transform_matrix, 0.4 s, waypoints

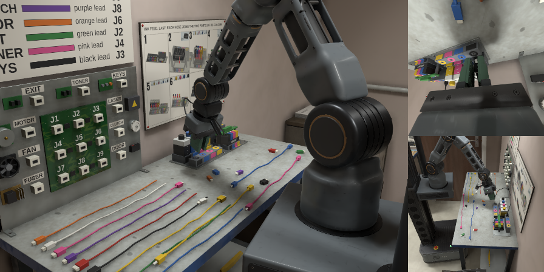R 476 -239 930, 31 -20 -93, 41 91 -6, 11. Base. Camera 4 690 1301, 42 -85 -32, -90 -44 0
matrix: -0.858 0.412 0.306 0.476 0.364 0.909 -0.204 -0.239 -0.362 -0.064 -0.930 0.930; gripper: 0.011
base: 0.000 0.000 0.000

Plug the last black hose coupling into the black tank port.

matrix: -0.850 0.305 0.430 0.478 0.259 0.952 -0.163 -0.248 -0.459 -0.027 -0.888 0.928; gripper: 0.000
